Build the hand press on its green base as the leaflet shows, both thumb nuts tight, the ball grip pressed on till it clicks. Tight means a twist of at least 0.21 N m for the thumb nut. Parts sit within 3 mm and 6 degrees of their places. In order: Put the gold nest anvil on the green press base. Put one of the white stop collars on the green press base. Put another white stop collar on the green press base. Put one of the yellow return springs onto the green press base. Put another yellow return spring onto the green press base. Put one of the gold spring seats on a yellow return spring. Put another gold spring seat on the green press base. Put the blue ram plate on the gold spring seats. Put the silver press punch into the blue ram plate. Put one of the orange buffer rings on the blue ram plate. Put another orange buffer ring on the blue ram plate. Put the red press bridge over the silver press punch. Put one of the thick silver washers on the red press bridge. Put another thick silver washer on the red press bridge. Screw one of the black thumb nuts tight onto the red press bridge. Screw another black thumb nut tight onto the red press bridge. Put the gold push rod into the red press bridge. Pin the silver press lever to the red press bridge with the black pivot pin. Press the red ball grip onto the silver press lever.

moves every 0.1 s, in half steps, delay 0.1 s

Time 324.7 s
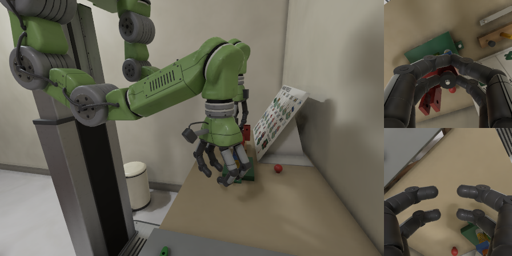C517 R513559342500600499442501582023t518481630i518519631m482519630r482482630e441514364 L539548413500600500570500571000t519507642i518497640m482482646r482518646e474507449

L501498502499528498500
L502498499499522498500m500536480
L500496500500512500500
hold
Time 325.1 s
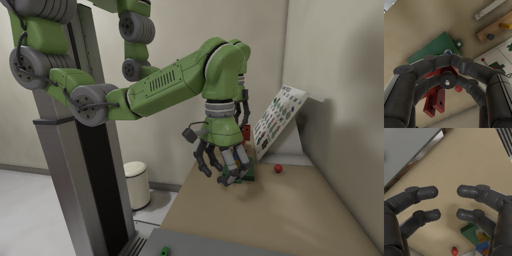C517 R513559342500600499442501582023t518481630i518519631m482519630r482482630e441514364 L540548414500600500581500559000t519507642i518497640m482482646r482518646e474507449

L497498499
hold
hold
L500496500500512500500
L500496500500522500500
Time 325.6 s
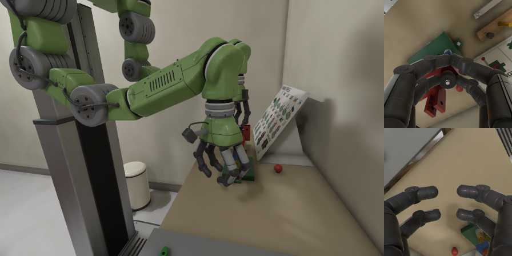C517 R513559342500600499442501582023t518481630i518519631m482519630r482482630e441514364 L540548414500600500582500557000t519507642i518497640m482482646r482518646e474506449

L501496502500528500500
L501496502499526498500
L501496502497516499500
hold
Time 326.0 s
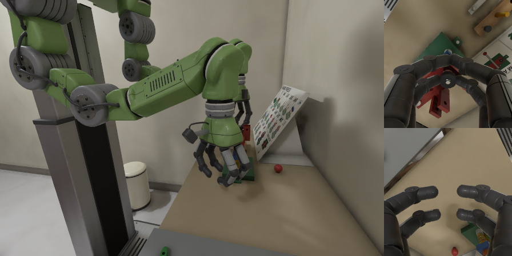C517 R513559342500600499442501582023t518481630i518519631m482519630r482482630e441514364 L541548414500600500590500543000t519507642i518497640m482483646r482518646e475506449

L498496501500502500500
hold
Lr500465480
hold
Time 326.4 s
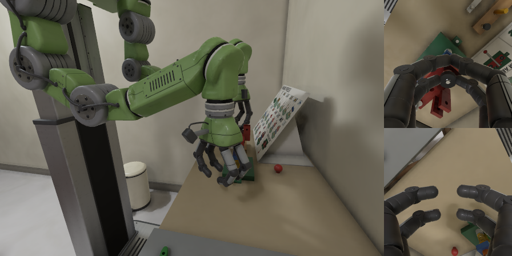C517 R513559342500600499442501582023t518481630i518519631m482519630r482482630e441514364 L541548414500600500591500541000t519507642i518497640m482483646r482518646e475505449

hold
L498498501500512500500
L501498502500522500500
L501498502500528500500
L501498502499526498500
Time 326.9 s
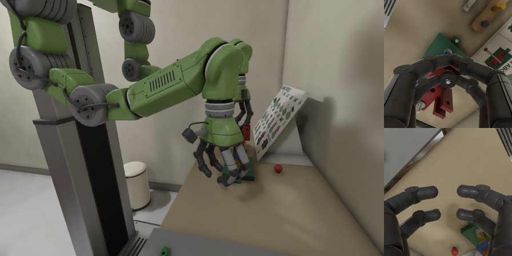C517 R513559342500600499442501582023t518481630i518519631m482519630r482482630e441514364 L541548414500600500595500532000t519507642i518497640m482483645r482518646e475505449

L500498500497518499500
hold
hold
hold
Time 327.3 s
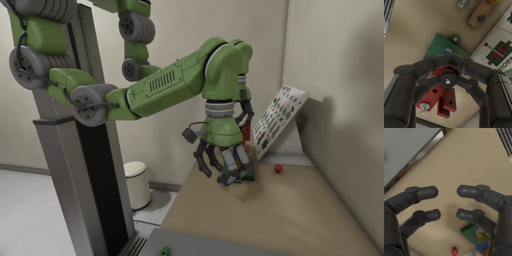C517 R513559342500600499442501582023t518481630i518519631m482519630r482482630e441514364 L542548414500600499597500523000t519507642i518497640m482483645r482518646e475505449

L498498501500504500500
L498496501500512500500
L500496500500522500500
L503496501500528500500
L503496501500528500500
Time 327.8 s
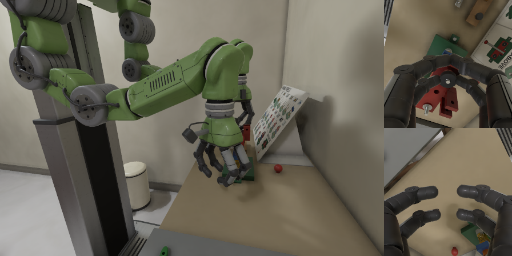C517 R513559342500600499442501582023t518481630i518519631m482519630r482482630e441514364 L542548414500600499599500514000t519507642i518497640m482483645r482518646e475504449

L500496500500520500500
hold
hold
hold
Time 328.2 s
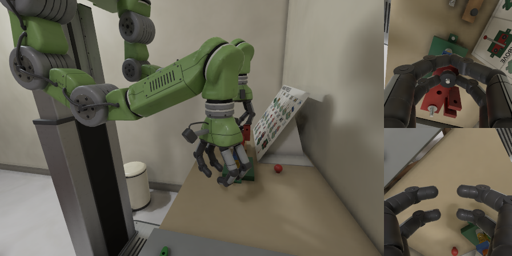C517 R513559342500600499442501582023t518481630i518519631m482519630r482482630e441514364 L542548414500600500600500504000t519507642i518497640m482483646r482518646e476503449

hold
L500496500499512498500
L500496500499524498500
L501496502500530500500
L500496500500528500500
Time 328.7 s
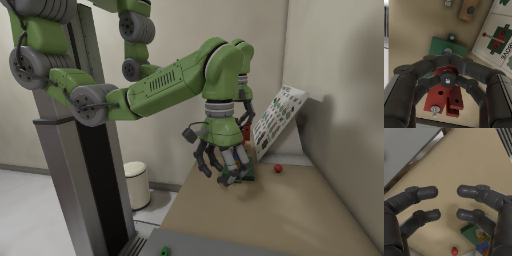C517 R513559342500600499442501582023t518481630i518519631m482519630r482482630e441514364 L543548414500600500600500495000t519507642i518497640m482483646r482518646e476503449

L500496500500518500500r500464480
hold
hold
hold
hold
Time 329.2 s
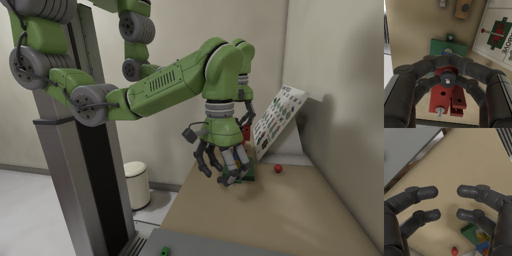C517 R513559342500600499442501582023t518481630i518519631m482519630r482482630e441514364 L543548414500600500599500486000t519507642i518497640m482483646r482518646e476502449

hold
Lt500489494i500516491m500532483r500467483
Lt500500499i500502499m500518492r500482492
Lt500513503i500484505m500500499r500500499
Lt500517504i500478506m500493501r500506501
Lm500492501r500507501
Lm500493501r500506501
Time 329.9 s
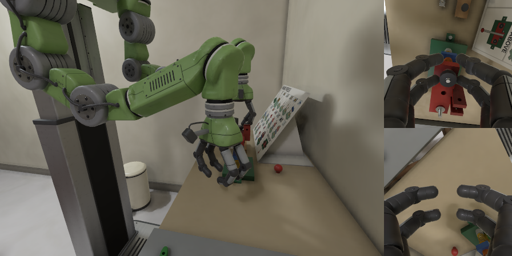C517 R513559342500600499442501582023t518481630i518519631m482519630r482482630e441514364 L543547414500600500599500485023t519521645i518482645m482479646r482522646e476502449

L498500501500502500500m500497500r500503500
Lr500500499
Lm500501500r500499500
L498498501
hold
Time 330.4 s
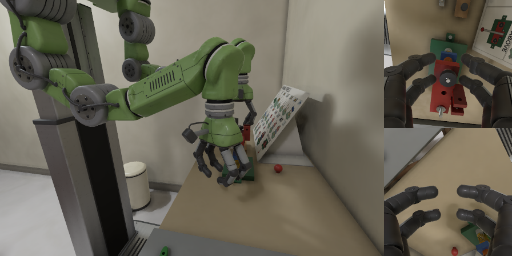C517 R513559342500600499442501582023t518481630i518519631m482519630r482482630e441514364 L543547414500600500599500484034t519525646i518475646m482475647r482525647e476502449

hold
L496498502
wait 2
R492502538500496500500t500495500i500505499m500505500r500494500 L499468507500502500500
R488506578500494500500t500489501i500511500m500511500r500488500 L496442520500508500500
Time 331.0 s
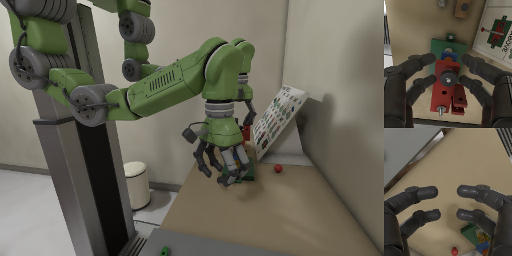C517 R513559342500600499442501582023t518481630i518519631m482519630r482482630e441514364 L543547414500600500599500484034t519525646i518475646m482475647r482525647e476502449

R483508609500492500500 L497446555502524499500
R485506622500492500500i500507500m500507500 L495474592502540499500
R485510626500492500500 L495490610503548501500e475498539
R486512628502490499500 L497494614504548500500e478510536
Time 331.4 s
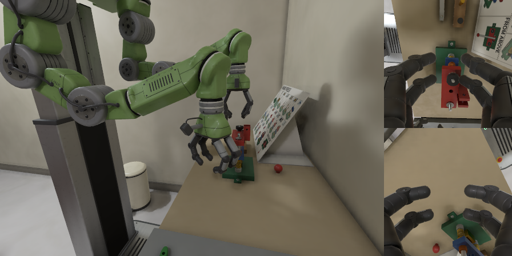C517 R510560362500600498438501579043t518470631i518529631m482529630r482471631e435515369 L543538424501600500595499469034t519525646i518475646m482475647r482525647e473496453

R486514623503490501500t500500499 L498492613504548500500e481512534
R490514622503490501500e500498513 L497490614504550498500e484512530
R496510621503492501500 L496490612504550498500e483508529
R502508620502490499500 L494492613504548498500e487504527
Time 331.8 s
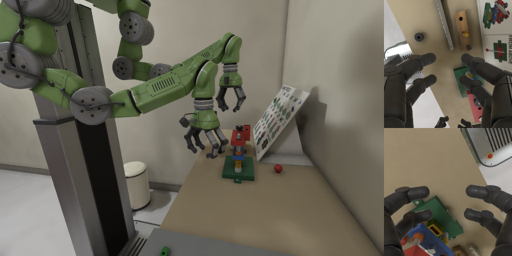C517 R508563387500600498433501574045t518470631i518530631m482530630r482470631e433515374 L542537447502600501579499438034t519525646i518475646m482475647r482525647e469499460

R510508623502490499500e516498519 L497492614504548498500e493502526
R516510622503490501500e545492545 L497492614504550498500
R523510621503490501500 L498490613505550497500
R529510620502490499500 L498490608504548498500
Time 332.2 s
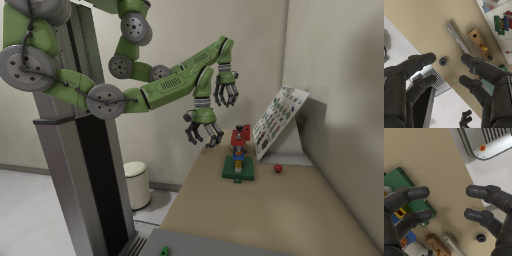C517 R509565412500600498428501570044t518470630i518530631m482530630r482470631e440514382 L542535470504600501553499415034t519525646i518475646m482475647r482525647e467499466

R533510620502490499500 L498492595504542498500
R536508621502490499500 L497492575503534496500
R533510620502490499500 L497496544
R528512614504490498500 L496498515502506499500
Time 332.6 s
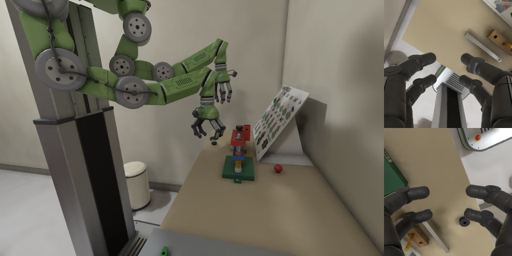C517 R516568437499600498423501564045t518470630i518530631m482530630r482470630e452509395 L542534490506600501525500403034t519525646i518475646m482475647r482525647e467496470

R522518588
R515522557503496496500
R507516528
hold
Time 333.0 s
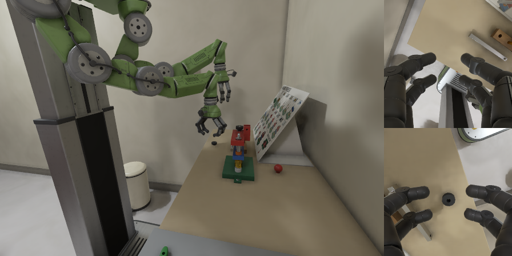C517 R521572456499600498420501560045t518470630i518530631m482530630r482470630e461503408 L542534492506600501522500402034t519525646i518475646m482475647r482525647e467496471

R499498498502500499500
hold
hold
R499500498
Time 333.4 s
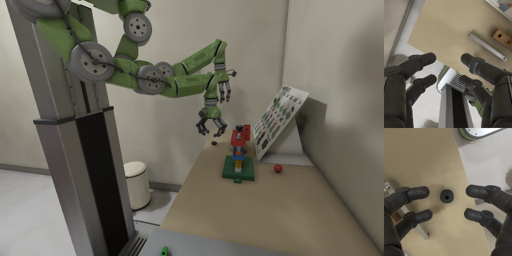C517 R521573457500600499420501560045t518470630i518530631m482530630r482470630e462502409 L542534492506600502522500403034t519525646i518475646m482475647r482525647e467496471

hold
hold
L498498496
hold
hold
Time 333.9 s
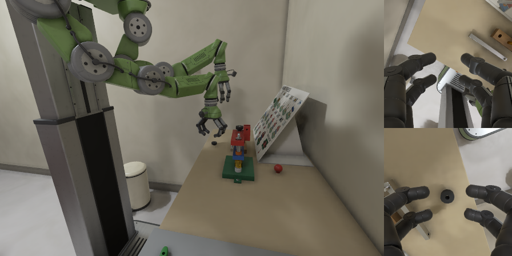C517 R522573457500600499420501560045t518470630i518530631m482530630r482470630e462502409 L542534492506600502522500403034t519525646i518475646m482475647r482525647e467496471

hold
Rt500498502i500502502m500502502r500498502
Rt500490509i500511510m500511510r500489510
Rt500477516i500527516m500527516r500473516
Rt500463514i500532514m500532514r500468514
Ri500527507m500527507r500473507
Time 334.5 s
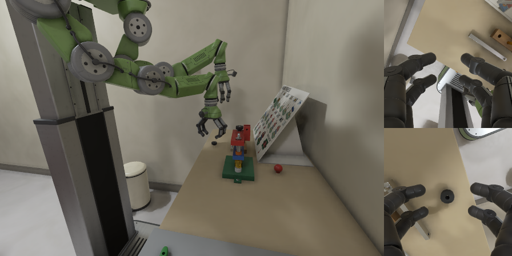C517 R522573457500600499420501560068t518459640i518543641m482543641r482457641e462502409 L542534492506600502522500403034t519525646i518475646m482475647r482525647e467496471

Rt500482500i500518500m500519500r500482500
Rt500492499
Rt500496499
Rr500498500
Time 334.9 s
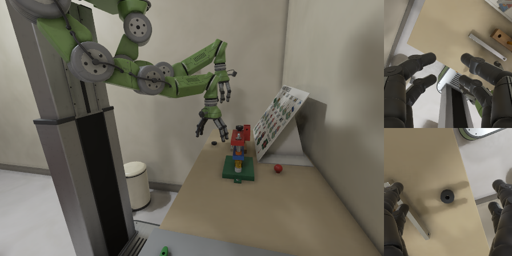C517 R522573457500600499420501560126t518428647i518572647m482573647r482428647e462502409 L542534492506600502522500403034t519525646i518475646m482475647r482525647e467496471

Rt500510500i500494500m500494500r500506500
R499502498t500513500i500488500m500488500r500512500
R499504498i500488500m500488500r500512500
R499504498t500507499i500489500m500489500r500511500
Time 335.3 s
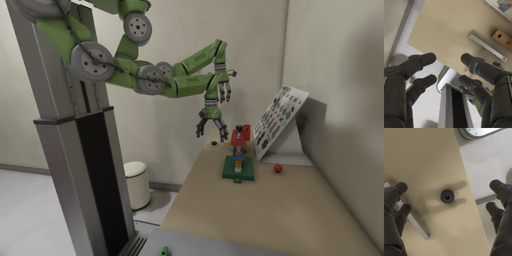C517 R522574457500600499420501560111t518437647i518564647m482565647r482436647e462502409 L542534492506600502522500403034t519525646i518475646m482475647r482525647e467496471

R497502499t500505500i500489500m500488500r500512500
R497502499t500505500i500488500m500488500r500512500
R497502499t500506500i500489500m500488500r500511500
R497502499t500507500i500488500m500488500r500512500
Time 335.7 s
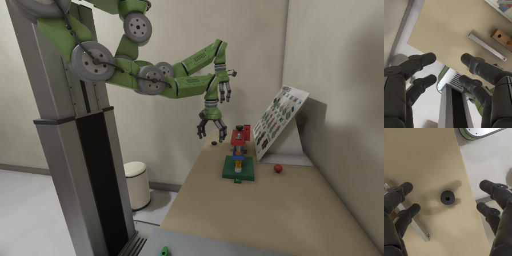C517 R522574457500600499420501560091t518444647i518551647m482551647r482449647e462503409 L542534492506600502522500403034t519525646i518475646m482475647r482525647e467496471

Rt500508500i500488500m500488500r500512500
Rt500508500i500488500m500488500r500512500
Rt500509500i500488500m500488500r500512500
Rt500509500i500489500m500488500r500511500
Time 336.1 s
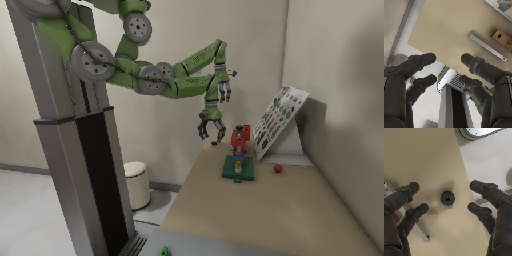C517 R522575457500600499420501560067t518454647i518537647m482537647r482463647e462503409 L542534492506600502522500403034t519525646i518475646m482475647r482525647e467496471

Rt500509500i500495500m500495500r500505500
Rt500511500i500495500m500495500r500505500
Rt500512500
R498498496t500505499i500490498m500490498r500510498
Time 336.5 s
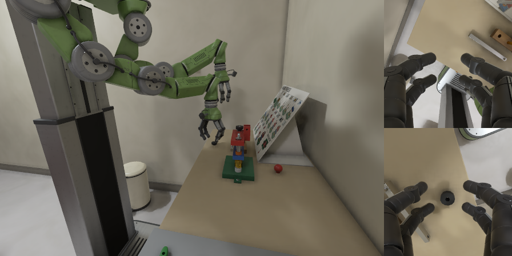C517 R522575457500600499420501560046t518466647i518529647m482529647r482471647e462503409 L542534492506600502522500403034t519525646i518475646m482475647r482525647e467496471

Rt500502500i500499500m500499500r500501500
Rt500502500
hold
hold
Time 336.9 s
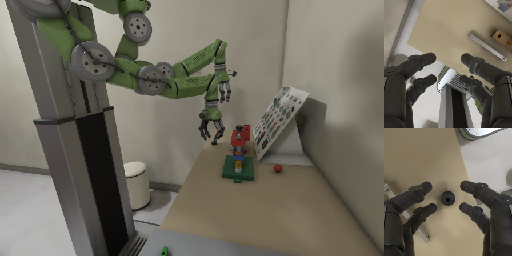C517 R522575457500600499420501560038t518471647i518526647m482526647r482474647e462503409 L542534492506600502522500403034t519525646i518475646m482475647r482525647e467496471

R498520501
R500540500
R498540501
R499522503 L497498499
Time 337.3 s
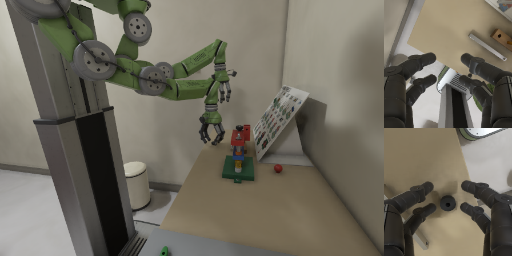C517 R522581457500600499420501560038t518473647i518527647m482527647r482473647e463503410 L542534492506600502522500403034t519525646i518475646m482475647r482525647e467496471

R498510501
Rt500503500i500497500m500497500r500503500
R496500497t500509500i500491500m500491500r500509500
Rt500507500i500494500m500494500r500506500
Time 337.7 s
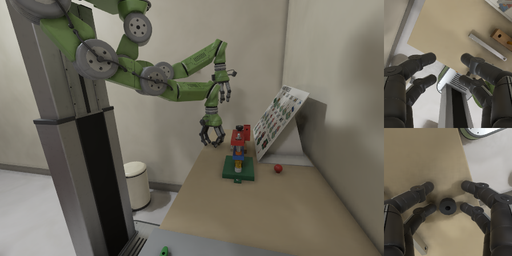C517 R522582457500600499420501560035t518474647i518525647m482525647r482475647e463503410 L542534492506600502522500403034t519525646i518475646m482475647r482525647e467496471

Rt500505499i500493498m500493498r500507498
Rt500502500i500498500m500498500r500502500
Rt500501500i500498500m500498500r500502500
Rt500505499i500493499m500492498r500508498
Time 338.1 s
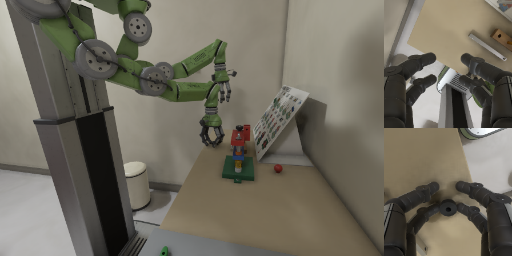C517 R522583457500600499420501560021t518481646i518519646m482520647r482480647e463504410 L542534492506600502522500403034t519525646i518475646m482475647r482525647e467496471

Rt500509497i500487495m500485495r500515495
Rt500510496i500485494m500483493r500517493
Ri500490496
Rm500484494
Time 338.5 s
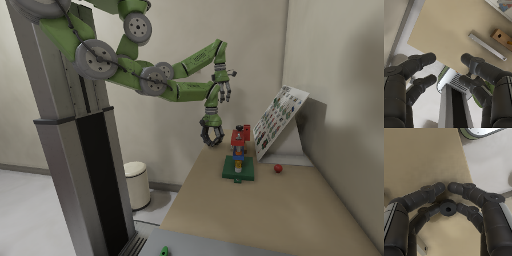C517 R522583457500600499420501560000t518490643i518506642m482518646r482481646e463504410 L542534492506600502522500403034t519525646i518475646m482475647r482525647e467496471

R498494496i500499499r500516494
R494474492500498500500e502496499 Le510520502
R488450481500494500500e482504482
R472438454500482500500i500499500e461528459
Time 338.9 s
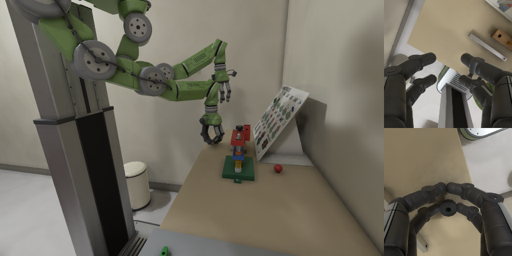C517 R522579457500600499419501559000t518491643i518505641m482518646r482481646e463503409 L542534492506600502522500403034t519525646i518475646m482475647r482525647e468497471

R455436424500470500500
R446438406500462500500
R448438401498462501500
R465440395497462504500
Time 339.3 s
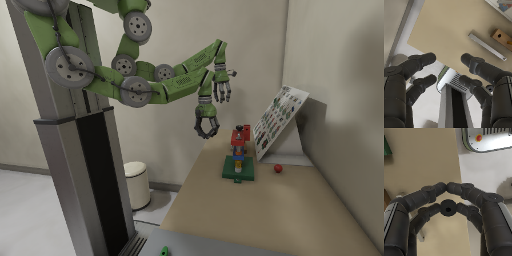C517 R513566442502600500409501541000t518491643i518505642m482518646r482481646e452510398 L542534492506600501522500403034t519525646i518475646m482475647r482525647e468498471

R488442392497462504500
R514446390497462504500
R533450392498466501500
R551452396498470501500
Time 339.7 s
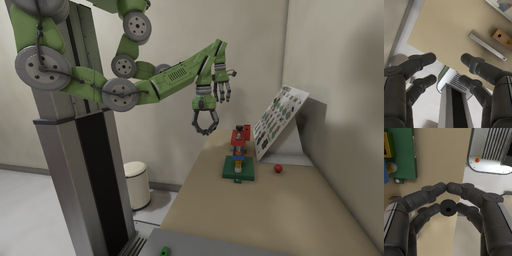C517 R512554420501600500401501516000t518491643i518505642m482518646r482482646e445511387 L542534492506600501522500403034t519525646i518475646m482475647r482525647e468498471

R561454398498472501500e542468477
R566456400498472501500
R568454399497472499500
R565458402497474499500
